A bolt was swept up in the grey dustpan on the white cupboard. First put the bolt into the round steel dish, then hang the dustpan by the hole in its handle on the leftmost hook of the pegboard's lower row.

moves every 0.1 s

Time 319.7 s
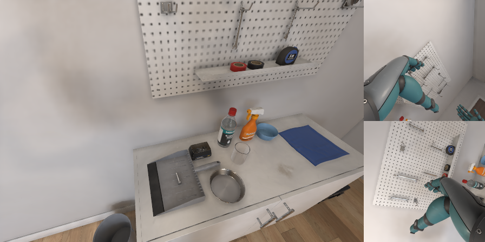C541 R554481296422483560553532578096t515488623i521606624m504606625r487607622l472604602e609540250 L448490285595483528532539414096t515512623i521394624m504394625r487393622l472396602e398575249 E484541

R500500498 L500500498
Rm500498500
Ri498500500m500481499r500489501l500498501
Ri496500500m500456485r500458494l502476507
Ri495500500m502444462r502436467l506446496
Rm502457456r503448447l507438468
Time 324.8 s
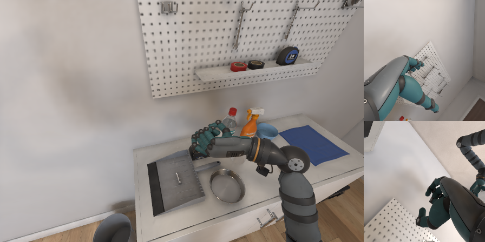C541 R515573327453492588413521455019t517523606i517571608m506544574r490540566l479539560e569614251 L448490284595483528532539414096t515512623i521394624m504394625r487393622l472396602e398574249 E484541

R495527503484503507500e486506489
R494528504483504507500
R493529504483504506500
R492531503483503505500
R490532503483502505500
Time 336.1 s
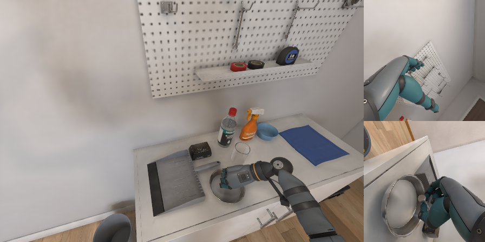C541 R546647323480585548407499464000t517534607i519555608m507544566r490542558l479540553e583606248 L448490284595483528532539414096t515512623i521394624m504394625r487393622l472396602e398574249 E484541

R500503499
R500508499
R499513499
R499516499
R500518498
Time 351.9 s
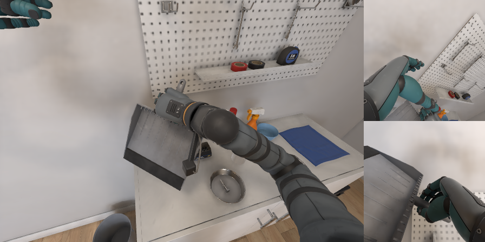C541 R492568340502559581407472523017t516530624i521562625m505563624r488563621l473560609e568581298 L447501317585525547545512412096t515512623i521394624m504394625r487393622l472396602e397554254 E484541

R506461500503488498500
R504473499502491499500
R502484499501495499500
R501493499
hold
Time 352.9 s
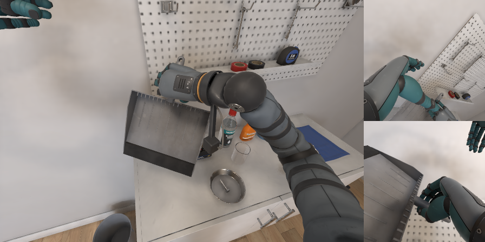C541 R494552340490555583404474506017t516530624i522562625m504563624r488563621l473560609e571573300 L447501317585525547545512412096t515512623i521394624m504394625r487393622l472396602e397554254 E484541

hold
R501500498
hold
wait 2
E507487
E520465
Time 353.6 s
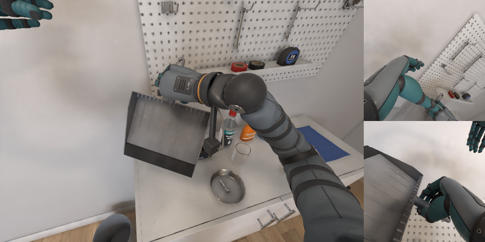C541 R494552340491555583404474507017t516530624i522562625m503562624r488563621l473560609e571574299 L448502318585525546545512411096t515512623i521394624m504394625r487393622l472396602e397554254 E484541

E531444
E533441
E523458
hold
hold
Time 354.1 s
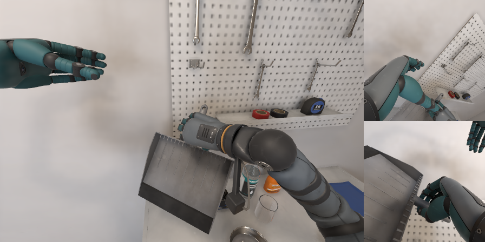C527 R509558338502555583405474519017t516530624i522562625m503562624r488563621l473560609e580579287 L460507322591525534532512406096t515512623i521394624m504394625r487393622l472396602e402560265 E492527

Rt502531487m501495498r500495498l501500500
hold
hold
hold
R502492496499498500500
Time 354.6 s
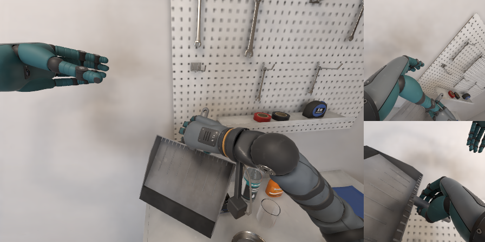C526 R510558338502555583406474520017t516530624i522561625m504562624r488563621l473560609e580579286 L461507322591525534532512406096t515512623i521394624m504394625r487393622l472396602e402560266 E492526

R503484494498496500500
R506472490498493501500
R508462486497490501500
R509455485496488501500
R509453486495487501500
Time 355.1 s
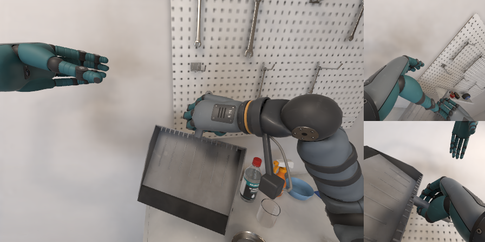C526 R513542332490559580404474507017t516530624i522561625m504562624r488563621l473560609e581568289 L461507322591525534532512406096t515512623i521394624m504394625r487393622l472396602e402560266 E492526

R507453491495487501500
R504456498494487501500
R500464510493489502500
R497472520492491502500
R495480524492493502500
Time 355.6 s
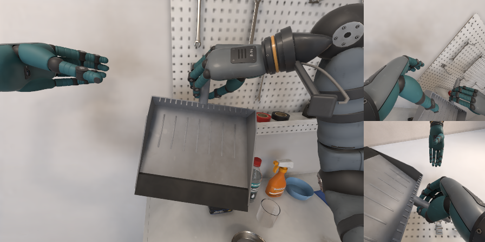C526 R513521335471568567405471488017t516530624i522561625m504562624r488563621l474560609e573552294 L461507322591525534532512406096t515512623i521394624m504394625r487393622l472396602e402560266 E492526

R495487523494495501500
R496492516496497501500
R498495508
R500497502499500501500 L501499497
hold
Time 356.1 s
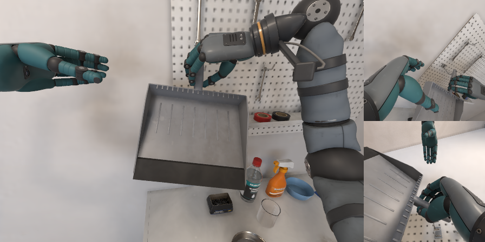C526 R511517343466572561406469485017t516530624i522561625m504562624r488563621l474560609e567545296 L461507322591525534532512406096t515512623i521394624m504394625r487393622l472396602e402560266 E492526

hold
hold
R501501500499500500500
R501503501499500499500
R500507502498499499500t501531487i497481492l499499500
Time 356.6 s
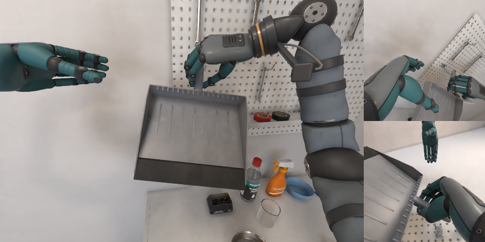C526 R511518343467573560406470485017t516530624i522561625m504562624r488563621l474560609e567546296 L461507322591525534532512406096t515512623i521394624m504394625r487393622l472396602e402560266 E492526

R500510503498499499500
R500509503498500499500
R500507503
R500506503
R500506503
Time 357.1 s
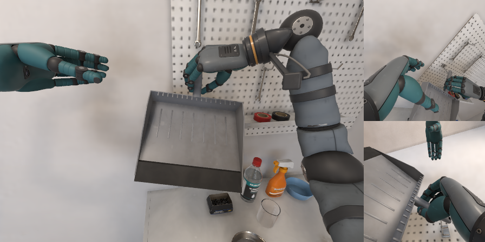C526 R511523346467574558406470485017t515530624i519562625m504562624r487562621l472559609e567548296 L461507322591525534532512406096t515512623i521394624m504394625r487393622l472396602e402560266 E492526

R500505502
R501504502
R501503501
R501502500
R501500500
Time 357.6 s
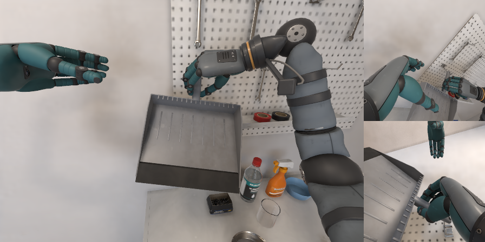C526 R511525347467574558406470485017t515530624i519562625m504562624r487562621l472559609e567550297 L461507322591525534532512406096t515512623i521394624m504394625r487393622l472396602e402560266 E492526

hold
hold
R501501500501500500500
R501503501503500501500
R501506503506500501500
R501508505508500502500
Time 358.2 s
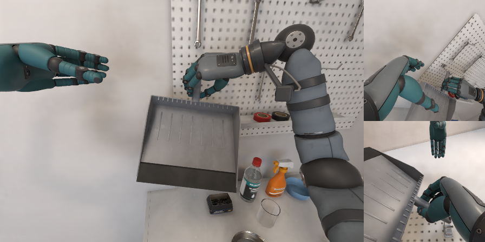C526 R510527349467571562406471483017t515530624i519562625m504562624r487562621l472559609e568553297 L461507322591525534532512406096t515512623i521394624m504394625r487393622l472396602e402560266 E492526

R500509507511500502500
R500510509513500502500
R501510510513500502500
R501512514513500502500
R500514518513501502500t500527489i502477491
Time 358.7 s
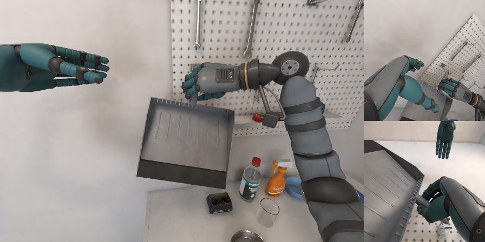C526 R510530353464552577407472475016t517533622i518565626m504565625r487564621l472559609e571563298 L461507323591525534532512406096t515512623i521394624m504394625r487393622l472396602e402560269 E492526

R499516522513501502500t502528488i502478493m500491497r501496499
R500517526513501501500
R499518528512501500500
R501513525510500500500i497482493m500494497l501497499
R502508521508500499500t500529487i498482493m500494498r500497499l500499500
